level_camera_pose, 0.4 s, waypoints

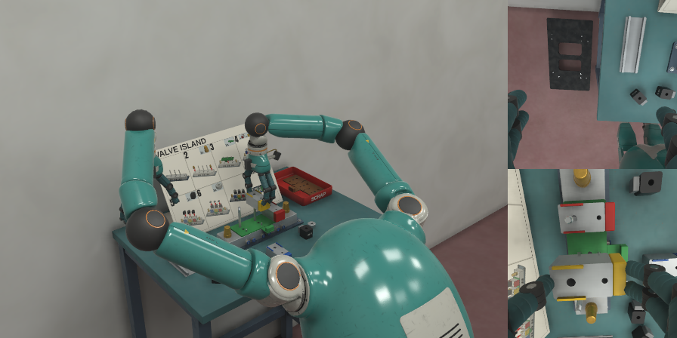R -9 860 1582, 0 100 0, 61 0 -79, 70, tips 0 -47 146, 12 40 147, -12 40 146. L -290 745 1317, 0 100 0, 79 0 61, 126, tips 0 75 145, 12 -74 147, -12 -74 147. Base. Camera 1007, -1 44 90, 100 3 0
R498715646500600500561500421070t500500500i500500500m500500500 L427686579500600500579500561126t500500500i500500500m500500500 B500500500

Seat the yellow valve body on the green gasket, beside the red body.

R498717645499600500561500421056t500530495i500477496m500477496 L427687579500600500579500561126 B499500500
